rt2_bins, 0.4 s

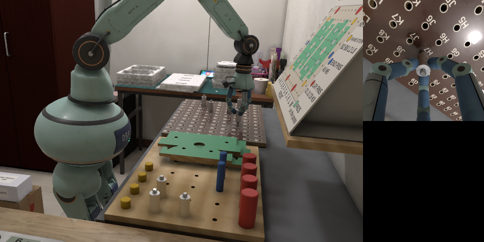R 500 176 948, -1 -2 -100, -31 95 -2, 15, tips 0 -17 146, 14 8 146, -12 7 145. Base. Camera 500 -1054 1311, -17 93 -32, 98 19 3

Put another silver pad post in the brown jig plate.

0 128 128 121 128 129 128 255 128 128 128 128 128 128 128 128 128 128 128 128
